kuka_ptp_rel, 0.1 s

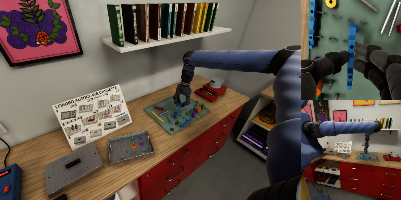R joints 101 62 -113 87 -74 5 95, 784 -594 118, 6 1 -100, 94 34 6, 5, tips 0 -14 176, 15 13 178, -15 14 178. Torso joints 783. Base. Camera 136 -46 754, 74 -34 -59, -42 -91 0

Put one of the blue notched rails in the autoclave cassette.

PTP_REL {A1 0.44, A2 -0.49, A3 -0.39, A4 3.00, A5 0.29, A6 -0.44, A7 -0.21}
GRIP(0.0)
